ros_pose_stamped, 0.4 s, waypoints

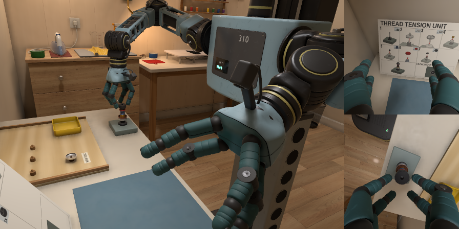R 363 -311 106, 0 0 -100, 93 36 0, 36, tips 19 -26 131, 19 27 131, -19 19 130, -19 -19 130. L 480 360 250, 88 9 -47, 11 -99 0, 112, tips 19 66 131, 19 -66 131, -19 -66 131, -19 66 131. Base. Camera 603 543 428, -44 -81 -38, -89 46 6
right_pose: {position: {x: 0.3634, y: -0.3108, z: 0.1056}, orientation: {x: 0.564, y: 0.826, z: 0.001, w: 0.000}}
right_gripper: {position: 0.0364}
right_thumb: {thumb_x: 0.0187, thumb_y: -0.0256, thumb_z: 0.1311}
right_index: {index_x: 0.0186, index_y: 0.0269, index_z: 0.1310}
right_middle: {middle_x: -0.0186, middle_y: 0.0192, middle_z: 0.1298}
right_ring: {ring_x: -0.0186, ring_y: -0.0194, ring_z: 0.1300}
left_pose: {position: {x: 0.4796, y: 0.3602, z: 0.2503}, orientation: {x: -0.856, y: -0.046, z: -0.514, w: 0.026}}
left_gripper: {position: 0.1117}
left_thumb: {thumb_x: 0.0185, thumb_y: 0.0661, thumb_z: 0.1311}
left_index: {index_x: 0.0186, index_y: -0.0661, index_z: 0.1310}
left_middle: {middle_x: -0.0186, middle_y: -0.0661, middle_z: 0.1310}
left_ring: {ring_x: -0.0186, ring_y: 0.0661, ring_z: 0.1310}
base: {forward: 0.0000, left: 0.0000, turn_left: 0.000}

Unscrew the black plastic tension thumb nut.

right_pose: {position: {x: 0.3600, y: -0.3117, z: 0.1052}, orientation: {x: 0.643, y: 0.766, z: 0.000, w: 0.000}}
right_gripper: {position: 0.0334}
right_thumb: {thumb_x: 0.0188, thumb_y: -0.0247, thumb_z: 0.1311}
right_index: {index_x: 0.0186, index_y: 0.0255, index_z: 0.1315}
right_middle: {middle_x: -0.0186, middle_y: 0.0242, middle_z: 0.1308}
right_ring: {ring_x: -0.0186, ring_y: -0.0236, ring_z: 0.1308}
left_pose: {position: {x: 0.4794, y: 0.3603, z: 0.2505}, orientation: {x: -0.856, y: -0.046, z: -0.514, w: 0.026}}
base: {forward: -0.0001, left: 0.0001, turn_left: 0.000}
